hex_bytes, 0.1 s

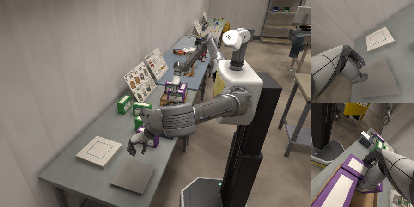R 187 853 1604, 0 100 1, -28 1 -96, 51, tips 13 17 134, 25 84 135, 7 85 135, -11 85 132. L -91 795 824, 0 100 0, 100 0 -9, 27, tips 15 -29 135, 25 -72 135, 6 -72 135, -11 -73 131. Base. Camera 986, 0 51 86, 100 0 0

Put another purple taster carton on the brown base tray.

804800811800800800A787F97C48207FA82580D80681C809800800800800800800800800800BE8800800800800800800800800800800800800800800800
